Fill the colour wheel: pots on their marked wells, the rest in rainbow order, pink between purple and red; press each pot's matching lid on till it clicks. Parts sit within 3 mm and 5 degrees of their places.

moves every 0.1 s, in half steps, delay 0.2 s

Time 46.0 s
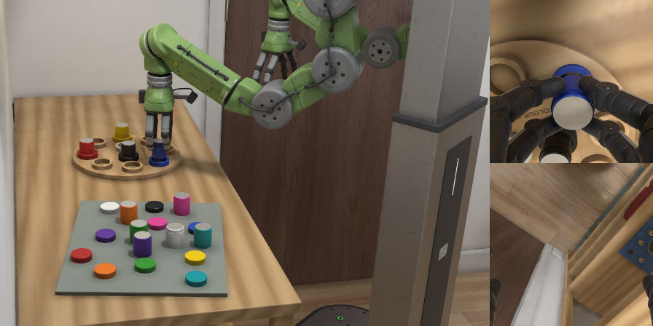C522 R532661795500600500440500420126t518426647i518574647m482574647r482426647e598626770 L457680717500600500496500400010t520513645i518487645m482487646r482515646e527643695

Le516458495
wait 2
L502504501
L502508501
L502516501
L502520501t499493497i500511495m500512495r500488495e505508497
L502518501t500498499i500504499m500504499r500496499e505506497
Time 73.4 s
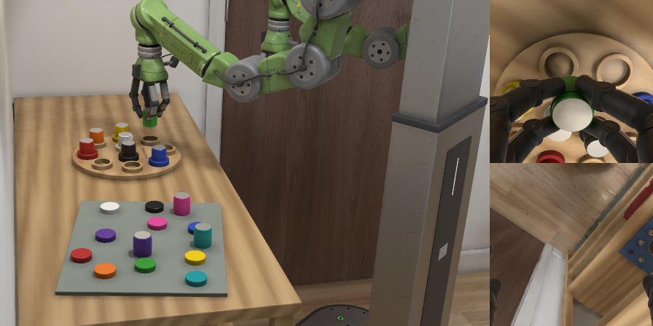C522 R532661795500600500440500420126t518426647i518574647m482574647r482426647e598626770 L449671747501600499566499425007t520510645i518487645m482486646r482515646e511634711

L501524498
hold
hold
hold
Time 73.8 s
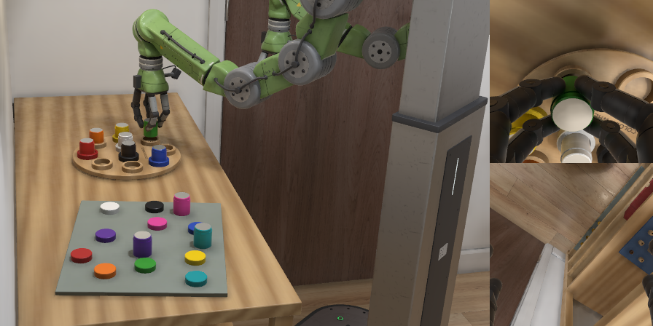C522 R532661795500600500440500420126t518426647i518574647m482574647r482426647e598626770 L449680751500600499563500422007t520510645i518487645m482486646r482516646e512638712

L501504496
L499510496
L501516496
L501518498t499492496m500517492
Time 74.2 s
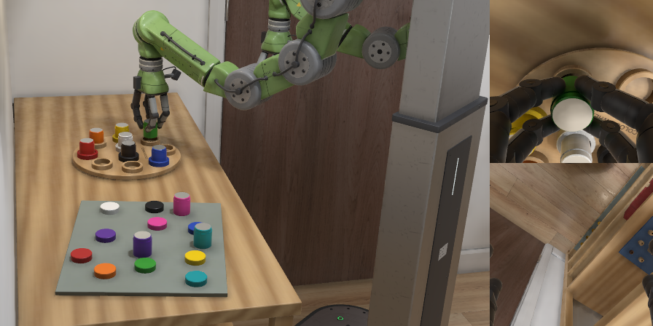C522 R532661795500600500440500420126t518426647i518574647m482574647r482426647e598626770 L449680751500600500563500422007t520510645i518487645m482486646r482516646e512639712

L503516499t499498498i500509496m500511495r500488495
L503510499t499509501i500495500m500497499r500502499
Lt498517502i500486501m500488501r500511500
Lt498517503i500484502m500486502r500512501
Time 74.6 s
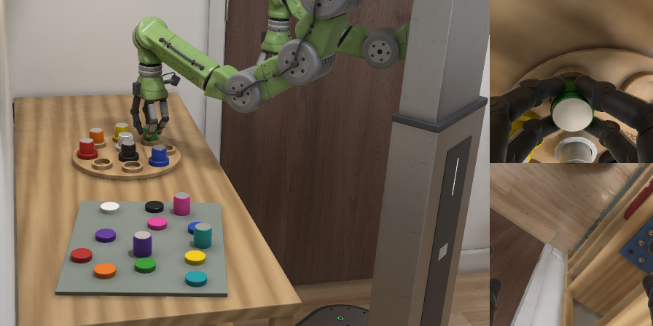C522 R532661795500600500440500420126t518426647i518574647m482574647r482426647e598626770 L449684750500600500563500422007t521510644i518487645m482486646r482516646e512640711

Lt498513501i500486501m500487501r500512501
Lt499504500i500494500m500494500r500505500
L503494499i500499500m500499500r500501500
L501476498t500499500
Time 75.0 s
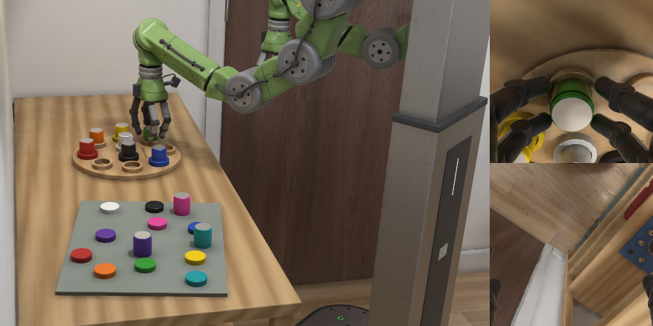C522 R532661795500600500440500420126t518426647i518574647m482574647r482426647e598626770 L449685750500600500563500422039t519528647i518473646m482473647r482527647e513641711

L501454498t500499500
L502432494
L503424484
L505438456
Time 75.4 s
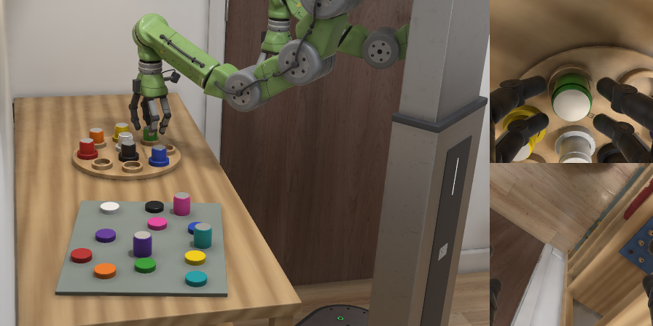C522 R532661795500600500440500420126t518426647i518574647m482574647r482426647e598626770 L448680750500600500563500422041t518528646i518472646m482472647r482528646e512639711

L509462425
L511484399501498498500
L508496385
L510500380
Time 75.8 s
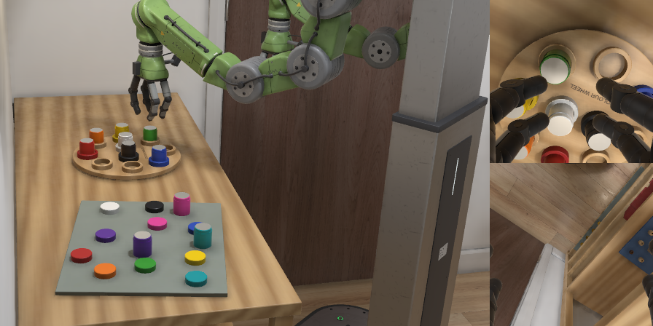C522 R532661795500600500440500420126t518426647i518574647m482574647r482426647e598626770 L449668741499600500563501422040t518528646i518472646m482472647r482528646e513633707

L512500380
L513500383
L514500381496498499500
L516500379
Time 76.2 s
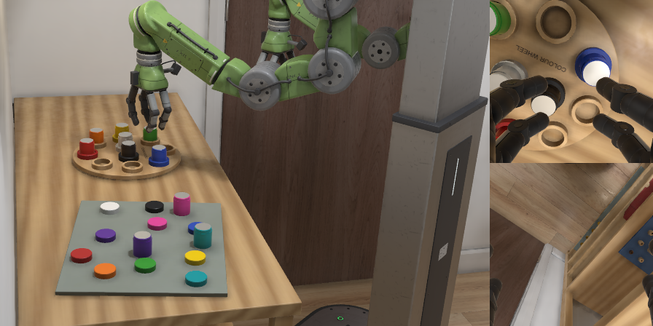C522 R532661795500600500440500420126t518426647i518574647m482574647r482426647e598626770 L451667717500600501564501423040t518528646i518472646m482472647r482528646e520633696

L518500380498498499500
L522500381
L524498382
L525498386
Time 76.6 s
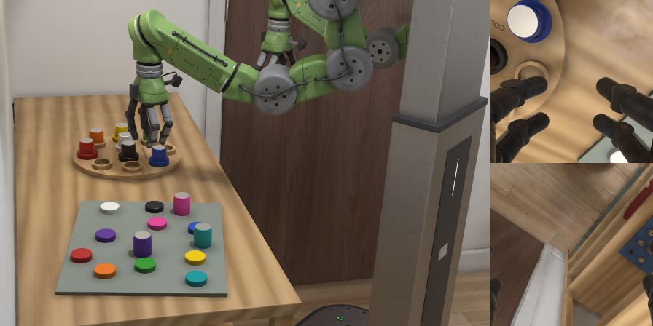C522 R532661795500600500440500420126t518426647i518574647m482574647r482426647e598626770 L454667693500600501564501424040t518528646i518472646m482472647r482528646e526633688

L529500387498498499500
L535504387
L541504387
L547502389
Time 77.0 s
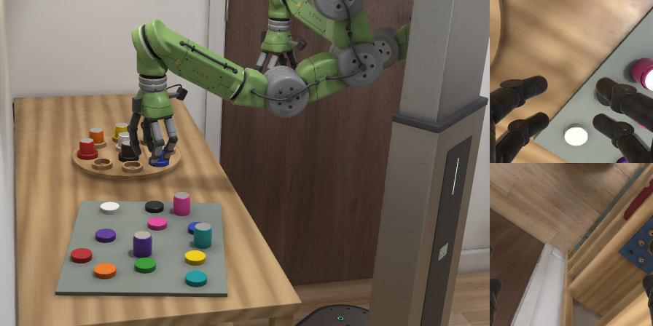C522 R532661795500600500440500420126t518426647i518574647m482574647r482426647e598626770 L459667669500600501565501424040t518528646i518472646m482472647r482528646e530631682

L553500391498498499500
L560498393
L566496397
L571498400
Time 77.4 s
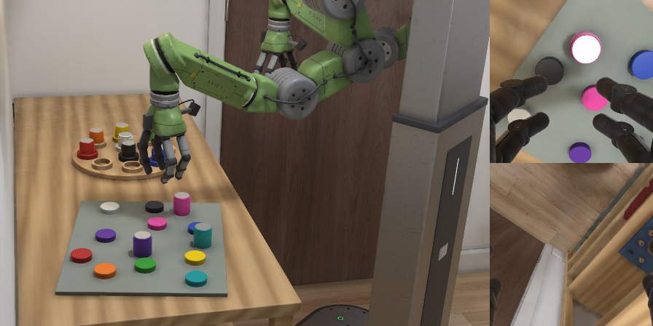C522 R532661795500600500440500420126t518426647i518574647m482574647r482426647e598626770 L468668646499600501566501425040t518528646i518472646m482472647r482528646e534631677

L571506407496498499500
L564524421
L554540441
L536540465
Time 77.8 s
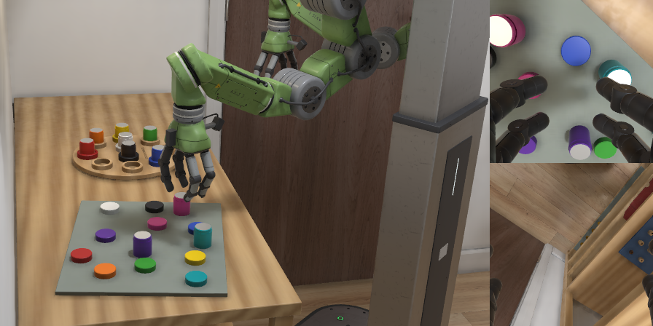C522 R532661795500600500440500420126t518426647i518574647m482574647r482426647e598626770 L481668625499600501566501425040t518528646i518472646m482472647r482528646e537630673

L519530485
L508514496
L504504501
L502498501
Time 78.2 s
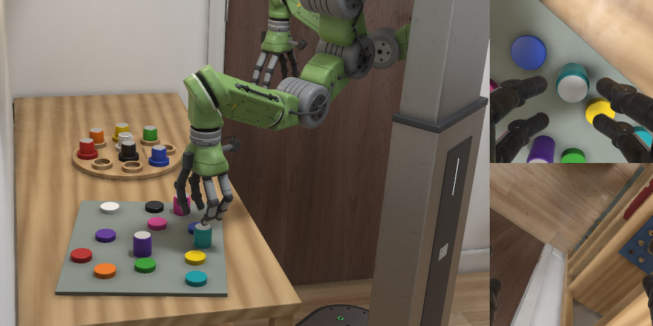C522 R532661795500600500440500420126t518426647i518574647m482574647r482426647e598626770 L489675616500600500567500425040t518528646i518472646m482472647r482528646e539634672

hold
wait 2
L502500501
hold
hold
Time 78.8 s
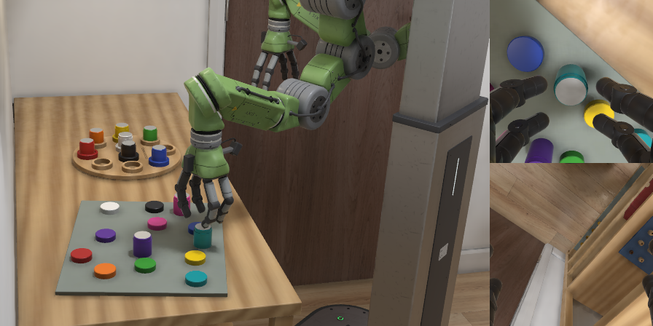C522 R532661795500600500440500420126t518426647i518574647m482574647r482426647e598626770 L489676616500600500567500425040t518528646i518472646m482472647r482528646e539635672

hold
L502518501
L501534503t500498500i500502500m500503500r500497500
L501540503t500497499i500505499m500505499r500495499
L500534500t500491498i500514497m500514497r500486497
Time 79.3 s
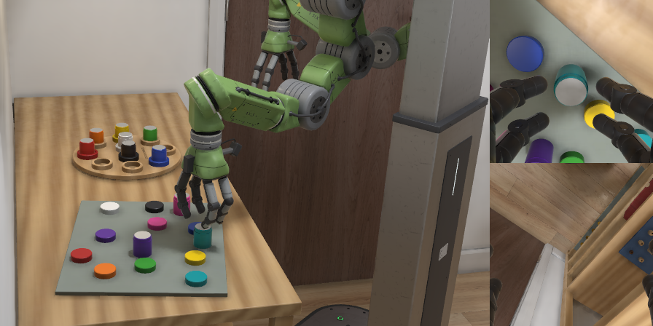C522 R532661795500600500440500420126t518426647i518574647m482574647r482426647e598626770 L489677616500600500567500425040t518528646i518472646m482472647r482528646e539636672

L501522498t500496500i500503500m500504500r500497500
L503510499t500493501i500505501m500506501r500494501
L502502501t500492502i500501502r500499502
Lt500496501i500503501m500504501r500497501
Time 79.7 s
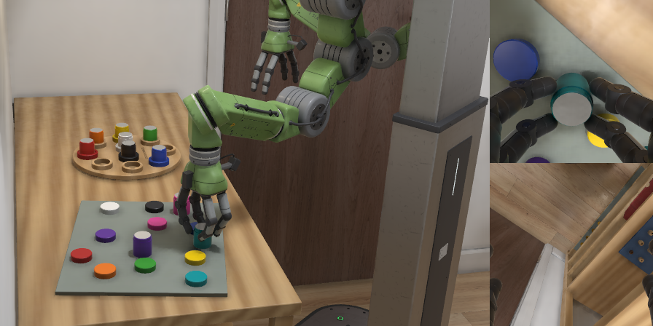C522 R532661795500600500440500420126t518426647i518574647m482574647r482426647e598626770 L489685616500600500567500425025t518521645i518481645m482481645r482519645e539639672

Lt500498500i500504500m500505500r500495500
Lt500498499i500501499m500502499r500497499
L502496501t500488495i500513495m500513494r500487495
L499476504t500481492i500522490m500522489r500479490
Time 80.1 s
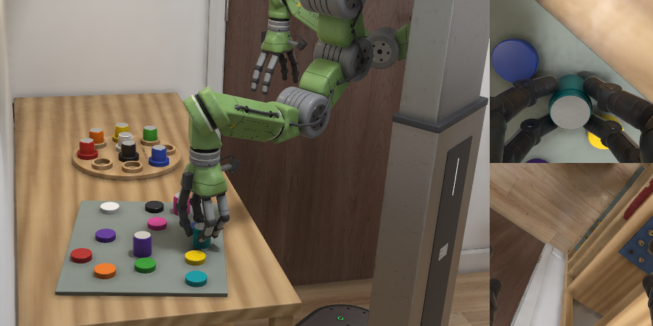C522 R532661795500600500440500420126t518426647i518574647m482574647r482426647e598626770 L489685616500600500567500425020t518517647i518481647m482483647r482517647e540640673

L493452510500504500500m500522490
L476432530500510500500i500522491
L459426552502516501500t499484493i500523490m500521491r500481492
L444440573502520501500t499482491i500525488m500523489r500479490
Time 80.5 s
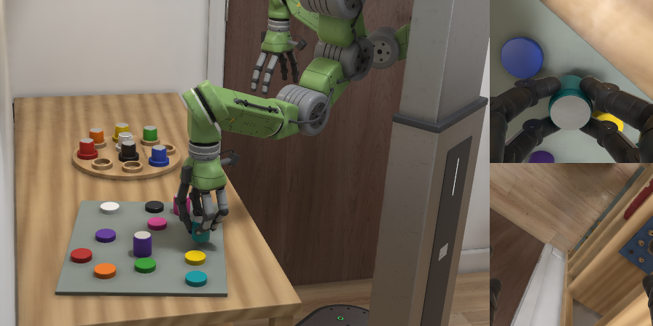C522 R532661795500600500440500420126t518426647i518574647m482574647r482426647e598626770 L488681617500600500566500425014t519514646i518483646m482486645r482513645e539638673

L440464586500520500500t499480491i500527487m500525488r500477489
L440484592500520500500t499480490m500525487r500476488
Re500502500 L443494595502520501500t499481491m500525488e490486520
L447498597502520501500i500526487m500524488r500478489
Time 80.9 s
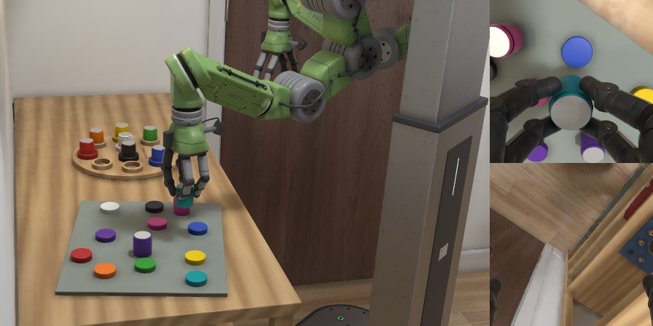C522 R532661795500600500440500420126t518426647i518574647m482574647r482426647e598626770 L477669631500600499556500417013t519513646i518484645m482487645r482513645e536631675

L450498600502520501500t499482492i500525488
L456500602502520501500m500523489r500479490
L462498603502520501500t498483492
L467498605501520503500i501524489m501522490r501480491
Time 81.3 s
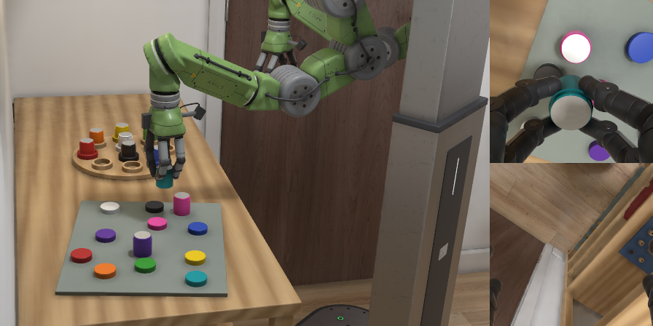C522 R532661795500600500440500420126t518426647i518574647m482574647r482426647e598626770 L465668651500600499543499410013t520513646i518484645m482487645r482513645e534630679

L474498605501520503500i501524489r501480491
L479498607502520501500t498484492i501523489m501521490r501481491
L483500608502520501500
L488500607502520501500
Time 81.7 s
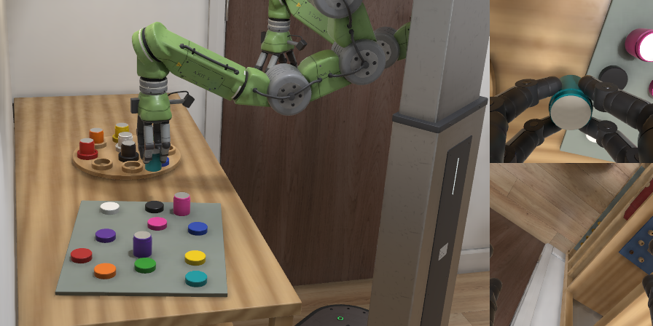C522 R532661795500600500440500420126t518426647i518574647m482574647r482426647e598626770 L458668673500600499529499404013t520513646i518484645m482487645r482512645e531630684

L490498606502520501500t498484493i501523490m501521491r501482492
L498498608502520501500
L505498612504520501500i501523489m501521490r501481491
L513500613502520501500i501522490m501520490r501482492
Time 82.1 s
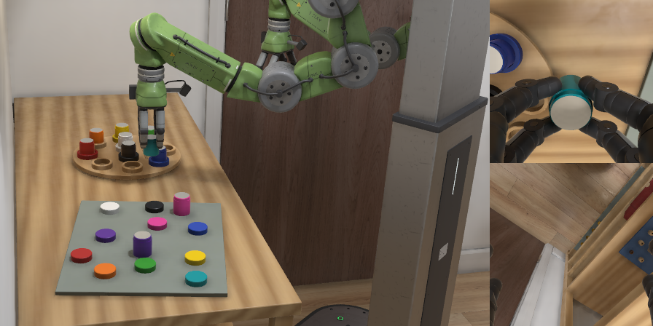C522 R532661795500600500440500420126t518426647i518574647m482574647r482426647e598626770 L455669696501600499515499401013t520513646i518484645m482487645r482512645e527631689

L516498610502520501500t498485493i501522491m501520491r501482492
L521504603502520501500i501521491m501519491r501483492
L522512593502518501500i501521491m501519491r501483492
L517534568502516501500i501521490m501519491r501483492
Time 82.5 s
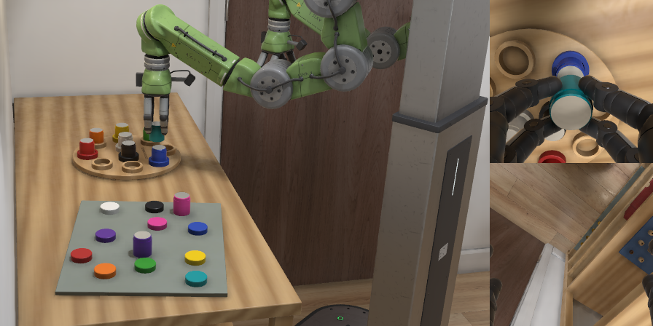C522 R532661795500600500440500420126t518426647i518574647m482574647r482426647e598626770 L456669720500600499501499400013t519513646i518484645m482487646r482513645e525631696

L512550541502514501500i501521490m502519491r502483492
L507546519i502521491m502519492r502483493
L503530505i502521491m502519491r502483493
L500514500i502521491m502519491r502483493
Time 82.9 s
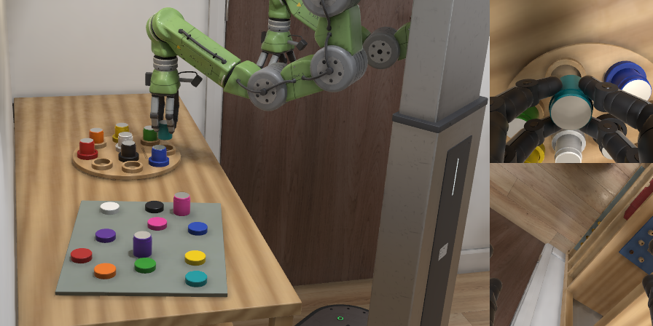C522 R532661795500600500440500420126t518426647i518574647m482574647r482426647e598626770 L459676735500600499488499401013t519513646i518484645m482487646r482513645e525636701

L503504499502500501500t498490496i502514495m502512495r502490496
L503498499i502514495m502512495r502490496
Li502514495m502512495r502490496
Li502514494m502512495r502490496
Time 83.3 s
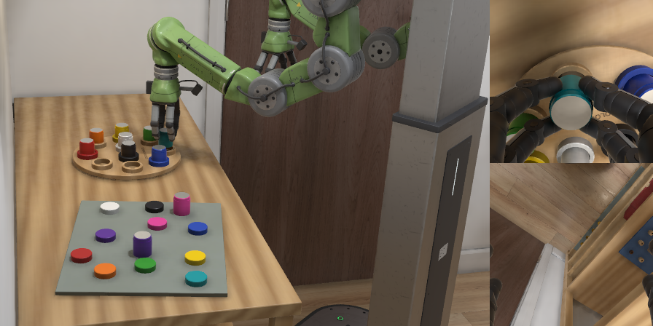C522 R532661795500600500440500420126t518426647i518574647m482574647r482426647e598626770 L459680736500600500488500401013t519513646i518484645m482487646r482513645e525638701

Li502514494m502512495r502490496
L501500498i502514494m502512495r502490496
L501504498t498490496i502514495m502512495r502490496
L501510498i502514495m502512495r502490496
L500520500i502514494m502512495r502490496
